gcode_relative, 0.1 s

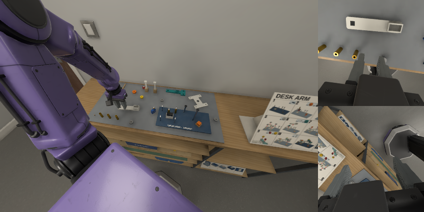R 390 -335 302, 0 0 -100, -99 10 0, 94. L 316 447 115, 1 -1 -100, 40 -91 1, 30. Base. Head 34 52. Camera 112 42 614, 52 34 -78, 56 -83 0

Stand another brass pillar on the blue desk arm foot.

T2 G91 G1 X-15.0 Y19.8 Z-2.8
